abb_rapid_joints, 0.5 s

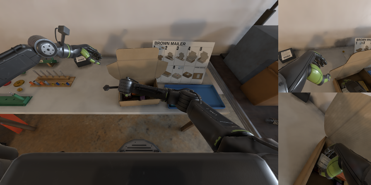R joints 56 3 -79 88 20 -85 74, 482 91 749, 0 0 -100, 100 9 0, 42, tips 15 18 125, 21 75 125, 4 76 125, -13 75 122, -27 73 110. L joints 83 67 -79 102 89 -43 53, 548 229 969, 5 -64 -77, -100 -8 0, 33, tips 15 -23 124, 21 -70 126, 4 -70 125, -12 -70 122, -28 -72 109. Torso joints 342. Base. Head 0 55. Camera 95 3 1300, 57 0 -82, 0 -100 0
T_ROB_R: MoveAbsJ [56.1,3.5,-79.0,87.8,20.0,-85.3,73.8], vmax, fine, tool0;
T_ROB_R: g_MoveTo 42.0;
T_ROB_R: Set_thumb [14.7,18.4,124.5];
T_ROB_R: Set_index [21.0,75.3,125.5];
T_ROB_R: Set_middle [3.6,75.5,125.4];
T_ROB_R: Set_ring [-12.7,75.1,121.8];
T_ROB_R: Set_little [-27.2,72.7,109.6];
T_ROB_L: MoveAbsJ [83.2,67.3,-79.4,102.4,89.3,-42.6,53.1], vmax, fine, tool0;
T_ROB_L: g_MoveTo 32.5;
T_ROB_L: Set_thumb [15.0,-22.8,124.4];
T_ROB_L: Set_index [21.0,-70.3,125.5];
T_ROB_L: Set_middle [4.1,-70.4,124.9];
T_ROB_L: Set_ring [-12.1,-70.2,121.7];
T_ROB_L: Set_little [-27.6,-72.5,109.4];
Set_torso [341.9];
Set_base [0.0,0.0,0.0];
Set_head [0.1,55.0];

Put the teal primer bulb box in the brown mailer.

T_ROB_R: g_MoveTo 62.2;
T_ROB_R: Set_thumb [14.7,8.0,124.4];
T_ROB_R: Set_index [21.0,85.0,125.5];
T_ROB_R: Set_middle [3.6,86.0,125.3];
T_ROB_R: Set_ring [-12.7,85.6,121.7];
T_ROB_R: Set_little [-27.2,87.3,109.7];
T_ROB_L: Set_thumb [15.5,-22.4,123.8];
T_ROB_L: Set_ring [-12.1,-69.7,121.2];
T_ROB_L: Set_little [-27.7,-72.6,109.4];
Set_base [-0.1,0.0,0.0];
Set_head [0.0,55.0];
